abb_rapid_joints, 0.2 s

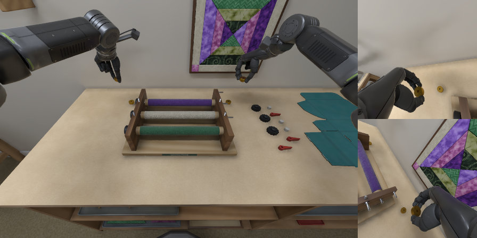R joints 108 37 -84 52 98 -69 -14, 695 -281 175, -1 0 -100, 87 49 0, 20, tips 13 29 124, 24 63 125, 7 65 125, -10 43 56, -22 42 51. L joints 122 26 -112 60 80 -76 68, 699 265 175, -1 0 -100, -82 -58 1, 20, tips 15 -29 124, 24 -64 125, 5 -64 125, -10 -42 56, -22 -42 51. Torso joints 196. Base. Head 0 36. Camera 154 -1 462, 71 0 -70, 0 -100 0
T_ROB_R: MoveAbsJ [108.2,36.7,-83.9,51.7,98.0,-68.6,-14.5], vmax, fine, tool0;
T_ROB_R: g_MoveTo 20.2;
T_ROB_R: Set_thumb [13.2,28.8,124.2];
T_ROB_R: Set_index [24.0,62.5,125.2];
T_ROB_R: Set_middle [6.7,65.4,125.3];
T_ROB_R: Set_ring [-10.4,43.2,55.6];
T_ROB_R: Set_little [-22.2,42.1,50.5];
T_ROB_L: MoveAbsJ [121.5,26.1,-112.4,59.6,80.0,-76.3,68.5], vmax, fine, tool0;
T_ROB_L: g_MoveTo 19.9;
T_ROB_L: Set_thumb [15.5,-29.2,124.2];
T_ROB_L: Set_index [23.7,-64.1,125.1];
T_ROB_L: Set_middle [5.2,-64.0,125.1];
T_ROB_L: Set_ring [-10.0,-42.4,56.0];
T_ROB_L: Set_little [-21.7,-41.7,50.8];
Set_torso [195.8];
Set_base [0.0,0.0,0.0];
Set_head [-0.1,36.3];

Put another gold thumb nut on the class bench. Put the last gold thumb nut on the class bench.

T_ROB_R: MoveAbsJ [108.7,35.2,-88.6,49.3,87.4,-64.2,6.4], vmax, fine, tool0;
T_ROB_R: g_MoveTo 5.2;
T_ROB_R: Set_thumb [17.8,57.3,113.3];
T_ROB_R: Set_index [20.9,47.4,119.7];
T_ROB_R: Set_middle [5.9,53.3,120.2];
T_ROB_R: Set_ring [-10.2,42.6,55.9];
T_ROB_R: Set_little [-21.8,42.1,50.4];
T_ROB_L: MoveAbsJ [116.2,30.8,-106.4,52.9,84.0,-63.9,39.1], vmax, fine, tool0;
T_ROB_L: g_MoveTo 5.5;
T_ROB_L: Set_thumb [18.5,-56.3,114.1];
T_ROB_L: Set_index [21.4,-50.4,120.4];
T_ROB_L: Set_middle [5.7,-52.0,119.5];
T_ROB_L: Set_ring [-10.5,-42.0,56.4];
T_ROB_L: Set_little [-21.4,-41.7,50.8];
Set_base [-0.1,0.0,0.0];
